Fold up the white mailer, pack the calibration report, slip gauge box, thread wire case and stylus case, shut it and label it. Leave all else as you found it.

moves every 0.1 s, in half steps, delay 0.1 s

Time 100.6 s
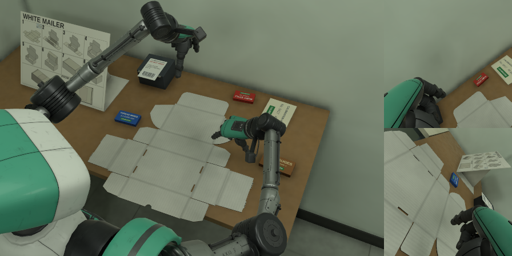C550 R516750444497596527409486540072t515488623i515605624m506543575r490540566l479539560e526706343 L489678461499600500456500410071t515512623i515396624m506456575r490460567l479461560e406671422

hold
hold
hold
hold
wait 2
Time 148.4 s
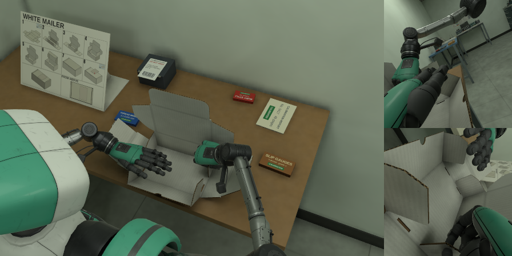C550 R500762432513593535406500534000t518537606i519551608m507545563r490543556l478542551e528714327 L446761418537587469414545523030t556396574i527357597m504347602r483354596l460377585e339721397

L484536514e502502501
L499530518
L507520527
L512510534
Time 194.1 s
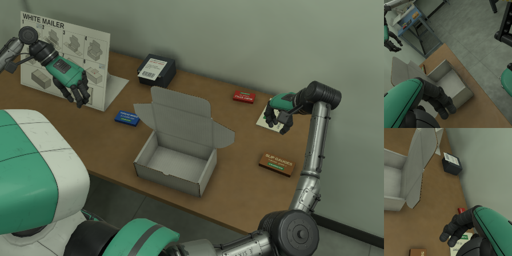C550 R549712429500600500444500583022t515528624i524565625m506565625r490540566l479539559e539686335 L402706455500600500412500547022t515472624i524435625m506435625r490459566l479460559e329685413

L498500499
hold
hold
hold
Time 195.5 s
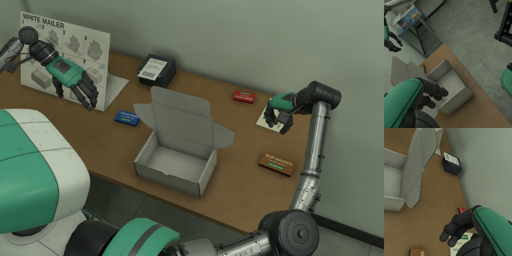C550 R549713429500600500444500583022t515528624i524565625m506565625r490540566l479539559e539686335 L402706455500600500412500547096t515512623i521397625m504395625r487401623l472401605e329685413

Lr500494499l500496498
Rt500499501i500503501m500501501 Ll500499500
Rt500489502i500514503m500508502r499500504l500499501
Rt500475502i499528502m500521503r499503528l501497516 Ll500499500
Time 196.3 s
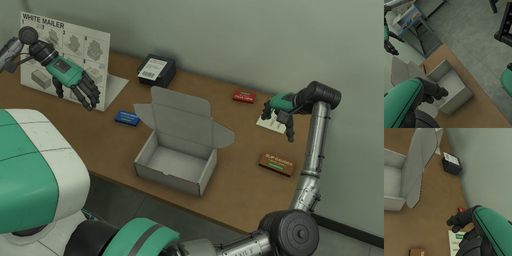C550 R549713429500600500444500583096t515490624i521604625m504602627r486595624l473580610e539686335 L402706455500600500412500547096t515512623i521397625m504394625r487393622l472395602e329685413

Rr501512498l500521494
Rl500507497
Rm500501500l500505497
hold
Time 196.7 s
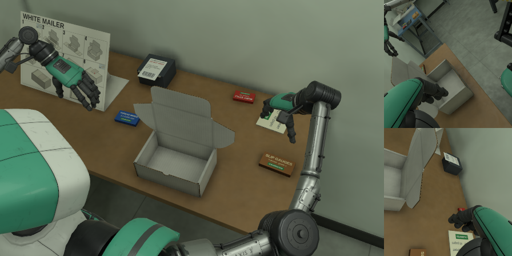C550 R549713429500600500444500583096t515488623i521606624m504606625r487607622l472603603e539686335 L402706455500600500412500547096t515512623i521397625m504394625r487393622l472395602e329685413

Rl500502499
Rl500500501
Rl500500501
hold
Rl500501500
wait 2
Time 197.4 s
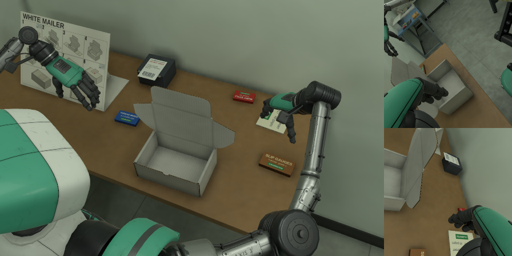C550 R549713429500600500444500583096t515488623i521606624m504606625r487607622l472604603e539686335 L402706455500600500412500547096t515512623i521397625m504394625r487393622l472395602e329685413

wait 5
B501499501
B504492507
B509480518
B516466530
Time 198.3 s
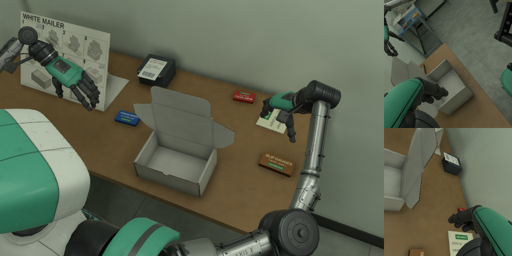C550 R549712430500600500443500582096t515488623i521606624m504606625r487607622l472604602e540686336 L402707455501600500412501547096t515512623i521397625m504394625r487393622l472395602e330685412

B521456540
B525450546
B526447548
B526448547
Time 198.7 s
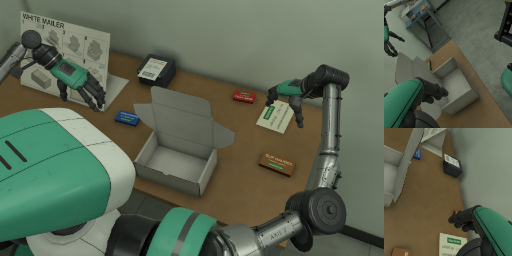C550 R557713443500600500434500575096t515488623i521606624m504606625r487607622l472604602e558686349 L408706452500600500407500537096t515512623i521397625m504394625r487393622l472395602e340685402

B523454543
B518463535
B512475523
B506488511
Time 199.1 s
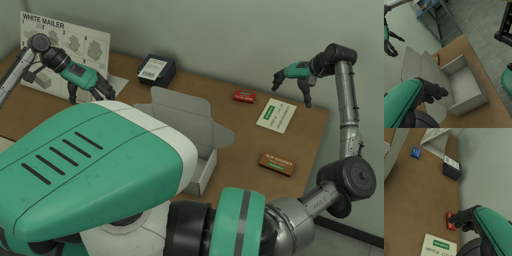C550 R564713460500600500425500567096t515488623i521606624m504606625r487607622l472604602e575686367 L415706450500600500403500525096t515512623i521397625m504394625r487393622l472395602e353685392

hold
hold
hold
hold
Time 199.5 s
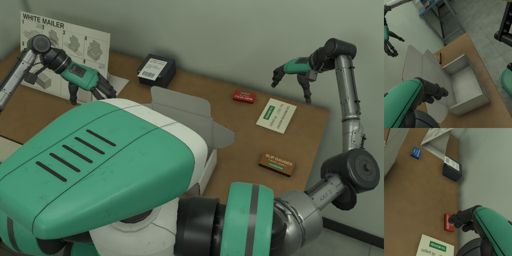C550 R563712463500600500424500565096t515488623i521606624m504606625r487607622l472604602e578686370 L415707450500600500403500523096t515512623i521397625m504394625r487393622l472395602e355685390

hold
hold
hold
hold
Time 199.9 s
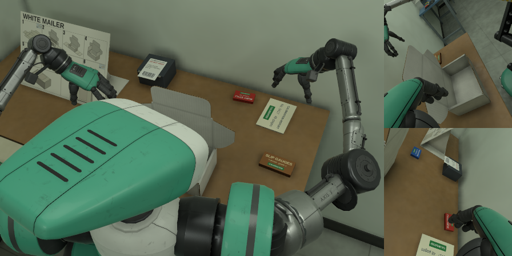C550 R565713463500600500424500565096t515488623i521606624m504606625r487607622l472604602e578686370 L416706450500600500403500523096t515512623i521397625m504394625r487393622l472395602e355685390

hold
hold
hold
R502502501 L502502501
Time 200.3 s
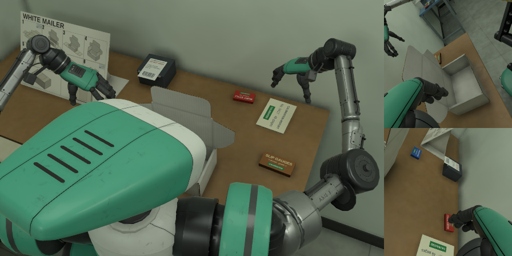C550 R564713463500600500424500565096t515488623i521606624m504606625r487607622l472604602e578686370 L415706450500600500403500523096t515512623i521397625m504394625r487393622l472395602e355685390

R500512500e497520503 L500510500e503520503
R498524499e494540507 L498524499e505540505
R498538499e496556507 L500538500e505554505
R499546502e496560507 L501546502e505558505
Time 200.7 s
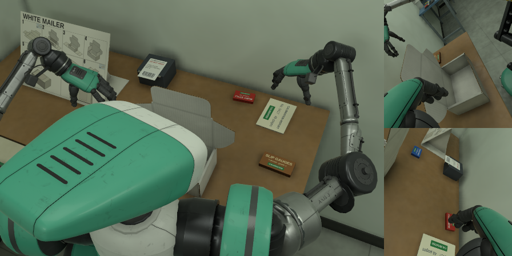C550 R564716463500600500424500565096t515488623i521606624m504606625r487607622l472604602e577691370 L415709450500600500403500523096t515512623i521397625m504394625r487393622l472395602e356689391

R501554502498500499500e497560505 L501552502e503558505
R502546501e500556506 L500546500e501552504
R500542500e503556505 L499544498498500499500e501552504
R498542499e503556505 L499542498e500552506
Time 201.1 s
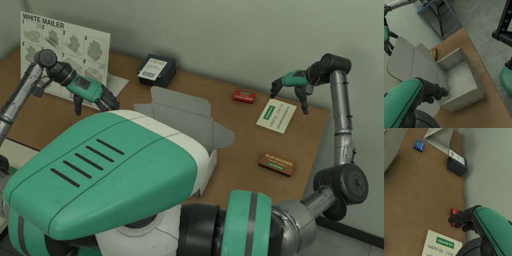C550 R564726463500600499424501565096t515488623i521606624m504606625r487607622l472604602e577703371 L415720450500600500403500523096t515512623i521397625m504394625r487393622l472395602e356701392

R500542500e503556505 L500542500e500552506
R500542500e503556505 L500542500e500552506
R500544500e503556505 L500544500e500550506
R500542500e505554505 L500544500e498548506
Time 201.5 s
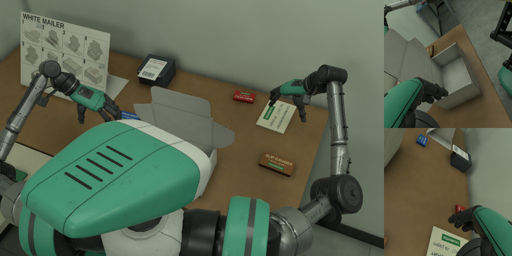C550 R564736463500600499424501565096t515488623i521606624m504606625r487607622l472604602e578715372 L415729450501600499403501523096t515512623i521397625m504394625r487393622l472395602e356712393

R501540498e505554505 L500540500e498550506
R501538498e505554505 L500538500e500550506
R500540500e505552505 L500540500e498548506
R500540500e504552507 L501540498e498548506
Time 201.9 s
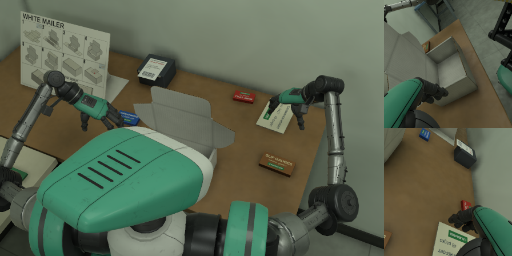C550 R564745463500600499424501565096t515488623i521606624m504606625r487607622l472604602e579727373 L415738450501600499403501523096t515512623i521397625m504394625r487393622l472395602e356723394

R498538499e504554507 L501538498e498548506
R498534499e504554507 L499536498e498550508
R501530498e506554510 L499532498e499552510
R501518498e506544510 L501520498502500501500e501544511
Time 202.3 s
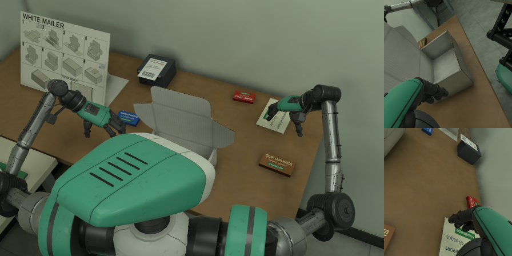C550 R564753463500600499424501565096t515488623i521606624m504606625r487607622l472604602e580739374 L415747450501600499403501523096t515512623i521397625m504394625r487393622l472395602e355733395

R499504498502500501500e500524506 Le504526509
R500494500 L499498498
hold
R499504498
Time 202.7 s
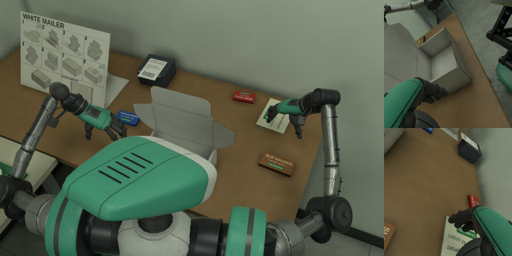C550 R564755463500600500424500565096t515488623i521606624m504606625r487607622l472604602e580745376 L415749450501600500403500523096t515512623i521397625m504394625r487393622l472395602e356739396

hold
hold
R500504508500498500500
R495514542500488500500 L500500500
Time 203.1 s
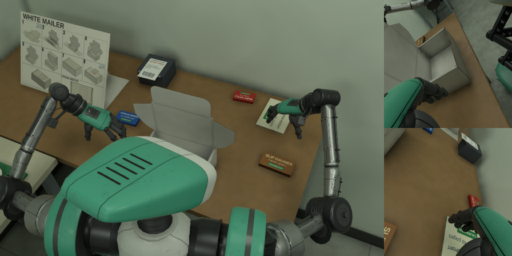C550 R564755463500600500424500565096t515488623i521606624m504606625r487607622l472604602e580745376 L415749450500600500403500523096t515512623i521397625m504394625r487393622l472395602e356739396

R488524577500478500500
R484530591498476499500
R486528585500478500500
R489520563500482500500
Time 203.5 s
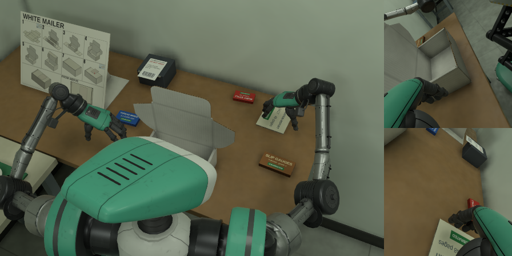C550 R562759476500600499417500555096t515488623i521606624m504606625r487607622l472604602e572739389 L415749450500600500403500523096t515512623i521397625m504394625r487393622l472395602e356739396

R494508530
R498502508502498499500
hold
hold
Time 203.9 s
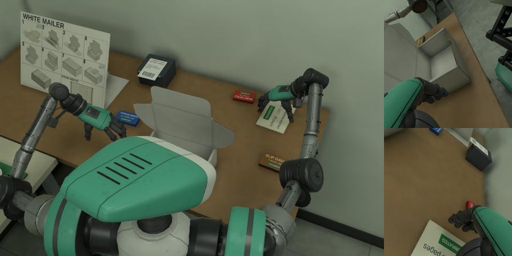C550 R560762484500600499413500548096t515488623i521606624m504606625r487607622l472604602e564731398 L415749450500600500403500523096t515512623i521397625m504394625r487393622l472395602e356739396

hold
hold
R499498498
hold
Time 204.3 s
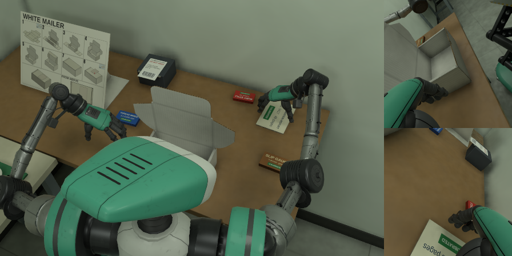C550 R560762485500600499413500549096t515488623i521606624m504606625r487607622l472604602e564731398 L415749450501600500403500523096t515512623i521397625m504394625r487393622l472395602e356739396

R501498498
hold
hold
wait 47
R501520496506498510500
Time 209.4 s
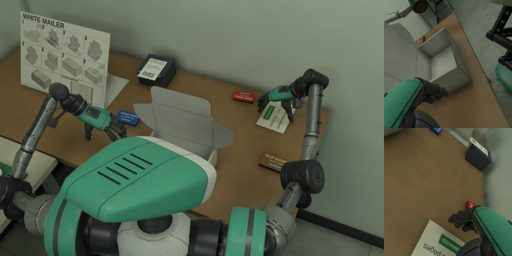C550 R560762484500600499413500549096t515488623i521606624m504606625r487607622l472604602e564732397 L415749450500600500403500523096t515512623i521397625m504394625r487393622l472395602e356739396

R502540494510496517500
R502544494507496514500
R496532499
R491518502
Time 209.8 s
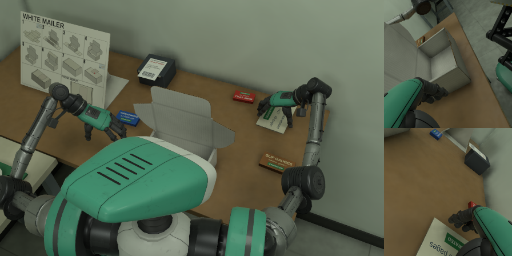C550 R560768484491600504412490547096t515488623i521606624m504606625r487607622l472605602e565736395 L415749450500600500403500523096t515512623i521397625m504394625r487393622l472395602e356739396

R491506504499500498500
R495504503498500493500
R498506501496500491500
R498508501494500490500t501502501
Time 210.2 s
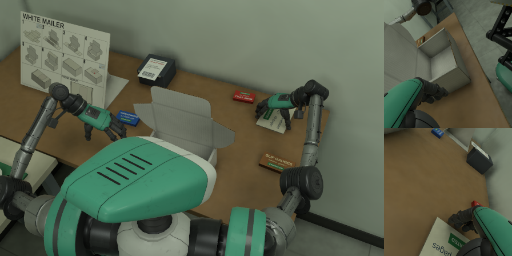C550 R559770484493600503412492546096t515486622i521606624m504606625r487607622l472605602e564737396 L415749450500600500403500523096t515512623i521397625m504394625r487393622l472395602e356739396

R498508499494500490500
R500506500496500493500t500503501
R500508500t500501500
hold
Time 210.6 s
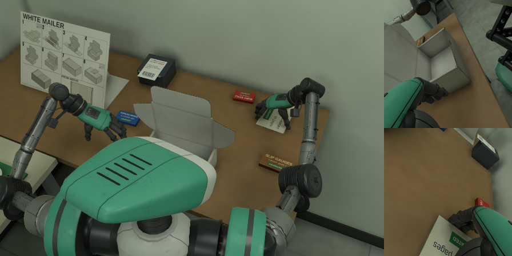C550 R559771484499600500412499547096t515488623i521606624m504607625r487607622l472605602e563736397 L415749450501600500403500523096t515512623i521397625m504394625r487393622l472395602e356739396

Ri500497501m500496501r500498500l500498501
Rt499508503i500498501m500498501r500494500l500496503
Rt500512503i500496501m500496501r500494500
Rt500510503i500497501m500497501
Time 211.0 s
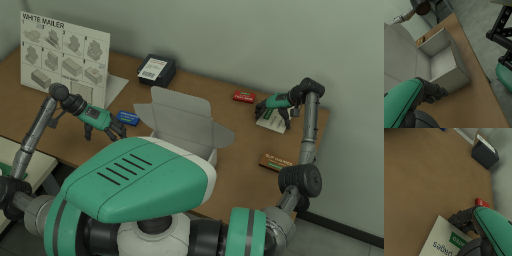C550 R559771484499600500411499547096t515488623i521605624m504607625r487604622l472603603e563736397 L415749450501600500403500523096t515512623i521397625m504394625r487393622l472395602e356739396

Rt500507502i500499501m500498501r500499500
hold
Rt500508502i500497501m500497501
Ri500497501
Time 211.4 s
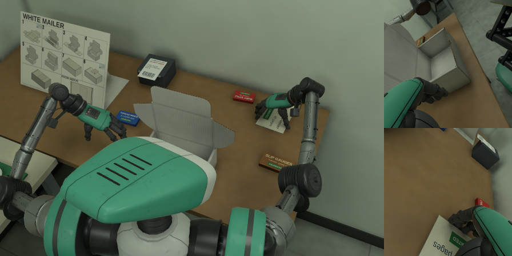C550 R559771484499600500411499547096t515490624i521606624m504607625r487603621l472599605e563736397 L415749450501600500403500523096t515512623i521397625m504394625r487393622l472395602e356739396

Rt500506502i500498501m500498501
Rt500505501
Rt500505501m500498500
R501510498499502498500t500507502i500496502
R508510492499518498500m500497500r500498501
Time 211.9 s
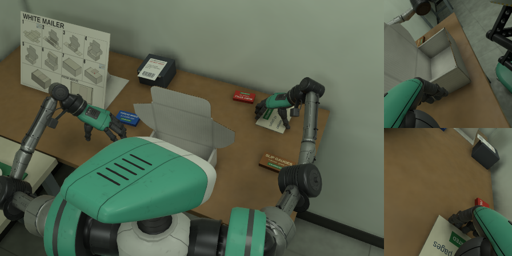C550 R559771484499600500411499547096t515490623i521606624m504607625r487603621l472599605e563736397 L415749450501600500403500523096t515512623i521397625m504394625r487393622l472395602e356739396

R517510482498538499500t500506502i500498501
R525508476498550499500t502505502m499498501r500498501
R526508474498552499500i500498500r500499500
R525508476498552499500
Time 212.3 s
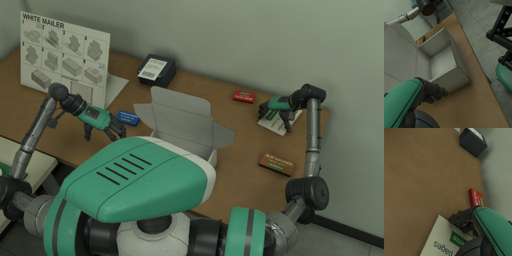C550 R562771481500600501427499569096t514490624i521606624m504607625r487603622l472599605e571746386 L415749450501600500403501523096t515512623i521397625m504394625r487393622l472395602e356739396

R525508476498552499500i499497501
R525508476498552499500e533518447
R526508474496552499500i500497501
R526508474496554499500t500503501
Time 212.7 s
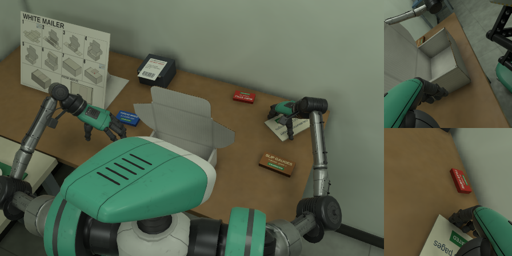C550 R566771477500600501453499588096t515491624i521607624m504608625r487604621l472599605e576750377 L415749450501600500403501523096t515512623i521397625m504394625r487393622l472395602e356739396

R523508475498554499500
R524508473498552499500i500498501
R526506474498552499500
R525506476498552499500
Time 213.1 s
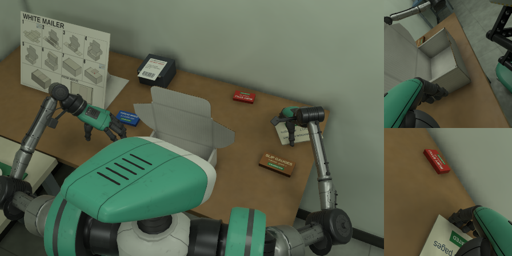C550 R571771471500600501494499600096t515490624i521607624m504608625r487604621l472599605e581752367 L415749450501600500403501523096t515512623i521397625m504394625r487393622l472395602e356739396

R523506475496552499500t501504501i499496501
R523506475496552501500t501508502i499494502m500495501r500498501
R523506475498554501500t501509502i499493502r500497501
R526506474498554499500i500494502r500498501l500501500
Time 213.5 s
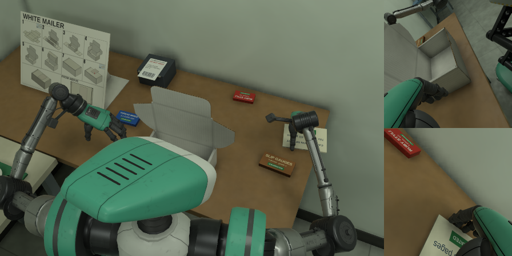C550 R575771467500600501526500596096t515491624i521606624m504607625r487603621l472599605e582753364 L415749450501600500403501523096t515512623i521397625m504394625r487393622l472395602e356739396

R523506475498552499500t500507501i500496501m500497500
R517506482498536499500t500503501i500499500m500499500r499500500
Rt499500500i500501500m500501500r500501500
Rt500499500r500502500
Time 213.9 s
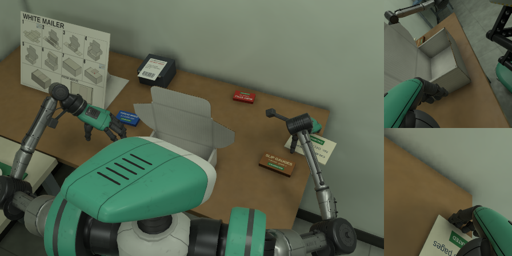C550 R579771462500600501557499582096t515490624i521606624m504607625r487603622l472599605e582754363 L415749450501600500403500523096t515512623i521397625m504394625r487393622l472395602e356739396

Ri500499500r500502500l500501499
hold
R501502498498500501500i500495501m499497500r500498500l500502499
R503482497500494500500i500496502m499492501r500492500l500498502
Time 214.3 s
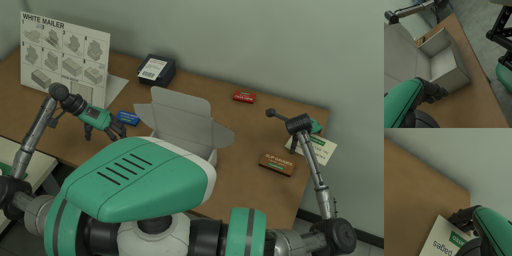C550 R580771462501600501558499582096t515488623i521606624m505607625r487606622l472600604e582754363 L415749450501600500403500523096t515512623i521397625m504394625r487393622l472395602e356739396

R505454495504486499500m500487501r500488500l500495503
R508450494511476499500m500487500r500488500l500493503
R506468491513470499500t500499500i500499500m500489500r500488500l500491503
R509482490515466498500i500501500m500488500r500488500l500491502
